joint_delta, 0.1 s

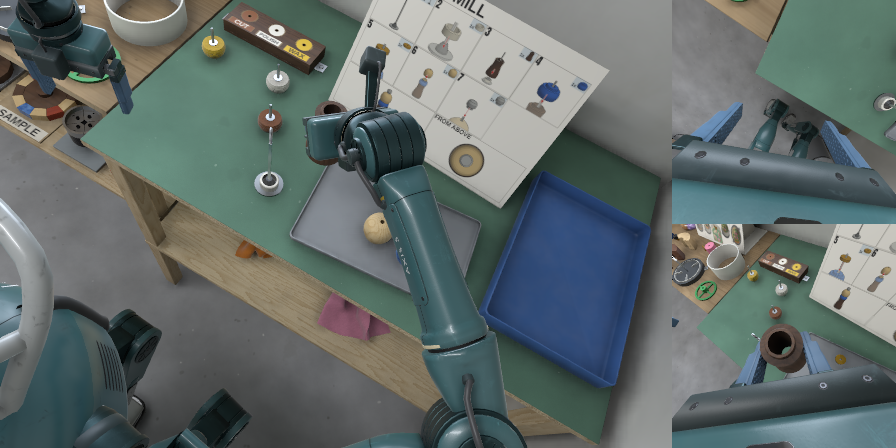R joints 110 40 -86 95 -77 60 6, 544 -61 238, 43 57 -70, 80 -60 0, 45. L joints 118 61 -91 112 -68 106 -101, 382 268 172, 0 0 -100, 42 -91 0, 110. Torso joints 260. Base. Camera 161 -258 762, 44 16 -88, 59 -79 15

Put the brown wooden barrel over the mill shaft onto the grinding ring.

R518457481503486481549490 L501499501499501501500500 T499 B500500500
